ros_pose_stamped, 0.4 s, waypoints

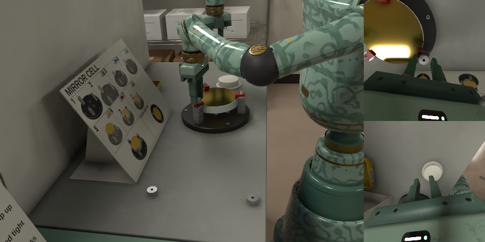R 383 -336 158, 0 1 -100, -96 -27 0, 24. L 492 10 108, 0 0 -100, 46 89 0, 34. Base. Camera 553 1042 587, -1 -88 -48, -100 5 -8
right_pose: {position: {x: 0.3834, y: -0.3361, z: 0.1582}, orientation: {x: -0.797, y: 0.604, z: 0.003, w: 0.002}}
right_gripper: {position: 0.0245}
left_pose: {position: {x: 0.4921, y: 0.0105, z: 0.1077}, orientation: {x: -0.237, y: -0.972, z: -0.001, w: 0.002}}
left_gripper: {position: 0.0340}
base: {forward: 0.0000, left: 0.0000, turn_left: 0.000}

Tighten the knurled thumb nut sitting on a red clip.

right_pose: {position: {x: 0.3834, y: -0.3361, z: 0.1583}, orientation: {x: -0.797, y: 0.604, z: 0.003, w: 0.002}}
left_pose: {position: {x: 0.4926, y: 0.0100, z: 0.1077}, orientation: {x: 0.182, y: -0.983, z: -0.003, w: -0.001}}
base: {forward: 0.0000, left: -0.0001, turn_left: 0.000}
